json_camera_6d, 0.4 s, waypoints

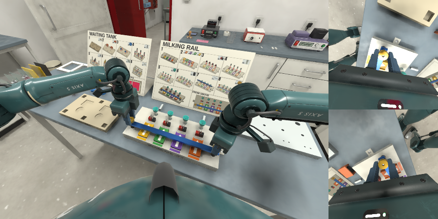R 177 127 424, 0 70 71, -62 56 -55, 26. L -136 39 514, -1 71 71, 26 -68 68, 26. Base. Head 0 45. Camera 472, 0 -70 -71
{"right": {"position": [0.177, 0.127, 0.424], "rotation": [0.785, 0.442, -0.434, -0.620, 0.561, -0.549], "gripper": 0.026}, "left": {"position": [-0.136, 0.039, 0.514], "rotation": [-0.966, -0.187, 0.180, 0.259, -0.682, 0.684], "gripper": 0.026}, "base": [0.000, 0.000, 0.000], "head": [-0.002, 0.791]}

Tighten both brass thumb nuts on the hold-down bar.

{"right": {"position": [0.176, 0.130, 0.425], "rotation": [0.659, 0.536, -0.528, -0.752, 0.472, -0.460], "gripper": 0.016}, "left": {"position": [-0.136, 0.039, 0.513], "rotation": [-0.899, -0.315, 0.306, 0.439, -0.634, 0.637], "gripper": 0.017}, "base": [0.000, 0.000, 0.000], "head": [-0.002, 0.791]}
